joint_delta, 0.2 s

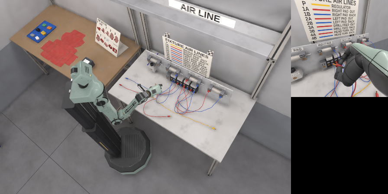R joints -15 -3 138 25 -79 28, 483 254 247, 5 66 -75, 98 12 17, 0, tips 23 41 128, 25 66 131, 8 54 75, -13 51 68. Torso joints 745. Base. Camera 609 -826 1925, -12 50 -86, 99 -2 -15

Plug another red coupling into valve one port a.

R405485489331563600499t501511495i502489493m500500500r500500500 B500500500
